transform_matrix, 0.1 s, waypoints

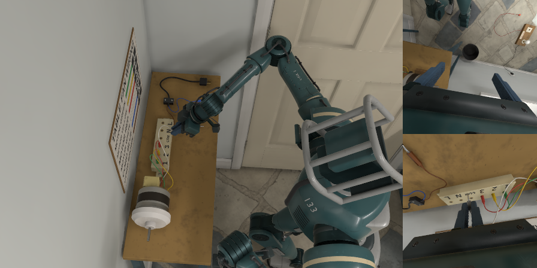R 530 -292 87, 60 0 -80, -2 100 -2, 9. L 336 247 261, 0 0 -100, 0 100 0, 110. Base. Camera 406 554 1405, 2 -54 -84, -100 -6 2
right matrix: -0.800 -0.020 0.600 0.530 -0.025 1.000 0.000 -0.292 -0.600 -0.015 -0.800 0.087; gripper: 0.009
left matrix: -1.000 -0.002 0.002 0.336 -0.002 1.000 -0.001 0.247 -0.002 -0.001 -1.000 0.261; gripper: 0.110
base: 0.000 0.000 0.000

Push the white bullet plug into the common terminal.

right matrix: -0.649 -0.004 0.761 0.553 -0.007 1.000 -0.001 -0.289 -0.761 -0.006 -0.649 0.086; gripper: 0.000
left matrix: -1.000 -0.002 0.003 0.336 -0.002 1.000 -0.001 0.247 -0.003 -0.001 -1.000 0.260
